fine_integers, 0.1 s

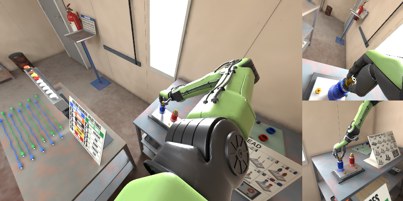R 360 -535 985, 6 -2 -100, 91 -40 7, 10, tips 8 31 123, 24 54 126, 6 58 125, -10 42 57. Base. Head -52 50. Camera 98 -60 1645, 39 -51 -77, -79 -61 0
35970,-53465,98537,25814,16930,649,996,845,3116,12308,2410,5437,12559,592,5787,12526,-984,4178,5694,0,0,0,-9089,8729

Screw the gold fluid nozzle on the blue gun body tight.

35796,-53723,98629,27388,14277,1583,0,1997,5333,11568,2095,4304,12094,538,4452,11909,-984,4270,5621,0,0,-2,-9086,8731
